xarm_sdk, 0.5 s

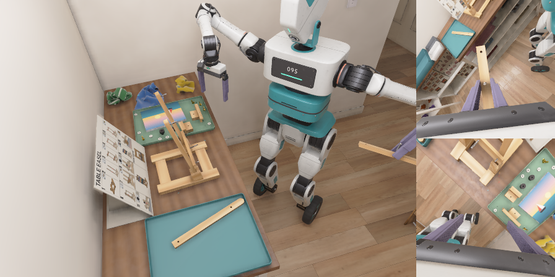R 321 -303 230, 0 0 -100, 0 -100 0, 128. L 291 479 271, 46 -34 -82, -88 -28 -38, 27. Base. Camera 1184 476 1042, -52 -51 -69, -64 76 -9
right.set_servo_cartesian([320.6, -303.1, 230.1, -179.8, -0.1, -0.1])
right.set_gripper_position(850)
left.set_servo_cartesian([291.4, 479.5, 271.1, -155.2, -25.4, -83.9])
left.set_gripper_position(178)
base.move(0.0, 0.0, 0.0)

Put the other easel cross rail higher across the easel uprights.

right.set_servo_cartesian([320.5, -303.0, 230.2, -180.0, 0.0, -0.1])
left.set_servo_cartesian([290.3, 479.8, 271.1, -155.0, -25.4, -83.9])
left.set_gripper_position(114)
base.move(0.0, 0.0, -11.2)
